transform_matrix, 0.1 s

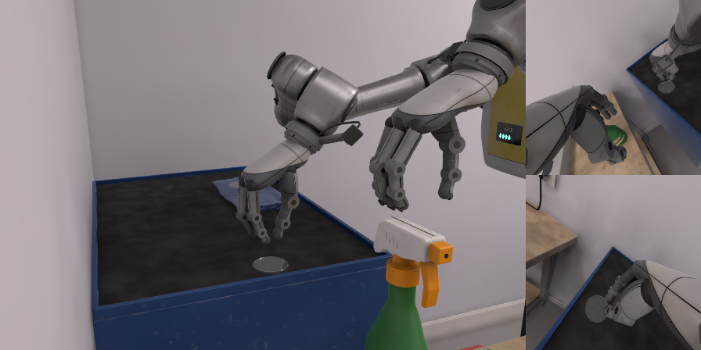R 678 23 52, 1 1 -100, 100 0 1, 6, tips 16 38 134, 25 60 136, 6 59 136, -11 56 132. L 559 223 163, 0 0 -100, -100 0 0, 62, tips 12 -12 134, 24 -90 136, 7 -90 136, -11 -91 132. Camera 912 672 330, -32 -91 -26, -94 33 -2
right matrix: 0.000 1.000 0.014 0.678 1.000 0.000 0.008 0.023 0.008 0.014 -1.000 0.052; gripper: 0.006; thumb: 0.016 0.038 0.134; index: 0.025 0.060 0.136; middle: 0.006 0.059 0.136; ring: -0.011 0.056 0.132
left matrix: -0.003 -1.000 -0.001 0.559 -1.000 0.003 0.000 0.223 0.000 0.001 -1.000 0.163; gripper: 0.062; thumb: 0.012 -0.012 0.134; index: 0.024 -0.090 0.136; middle: 0.007 -0.090 0.136; ring: -0.011 -0.091 0.132

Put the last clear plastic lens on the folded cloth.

right matrix: -0.001 1.000 0.014 0.678 1.000 0.001 0.009 0.023 0.009 0.014 -1.000 0.052; gripper: 0.000; thumb: 0.017 0.040 0.134; index: 0.025 0.056 0.136; middle: 0.006 0.057 0.136; ring: -0.011 0.058 0.132
left matrix: -0.003 -1.000 -0.001 0.559 -1.000 0.003 0.001 0.223 -0.001 0.001 -1.000 0.163; ring: -0.012 -0.091 0.132
